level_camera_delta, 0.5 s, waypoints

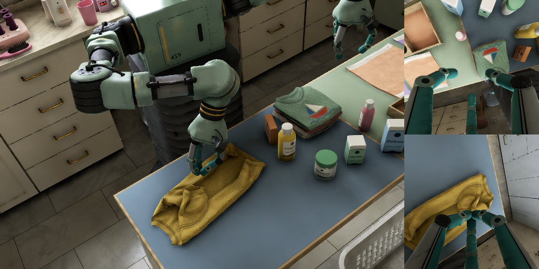R -99 749 642, -30 91 -30, -94 -22 27, 0, tips 0 -9 147, 7 4 147, -7 4 146. L 320 636 937, 0 100 0, -70 0 -72, 60, tips 0 38 147, 33 -19 147, -33 -19 147. Base. Camera 1704, -9 70 71, 99 12 0

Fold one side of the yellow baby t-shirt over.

R422551432526501474571t500465500i531518500m469519501 L500500500500500500501t500500500i500499500m500500500
